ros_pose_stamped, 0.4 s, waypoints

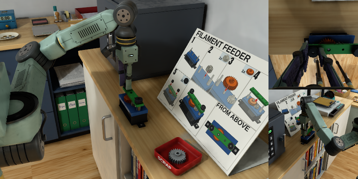R 577 226 959, 0 0 -100, 4 -100 0, 23. Base. Camera 340 -564 1405, 27 82 -50, 95 -32 0
pose: {position: {x: 0.5770, y: 0.2256, z: 0.9586}, orientation: {x: -1.000, y: -0.019, z: 0.001, w: 0.001}}
gripper: {position: 0.0234}
base: {forward: 0.0000, left: 0.0000, turn_left: 0.000}

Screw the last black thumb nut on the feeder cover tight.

pose: {position: {x: 0.5771, y: 0.2256, z: 0.9587}, orientation: {x: -1.000, y: -0.019, z: 0.000, w: 0.001}}
gripper: {position: 0.0377}
base: {forward: 0.0000, left: 0.0001, turn_left: 0.000}
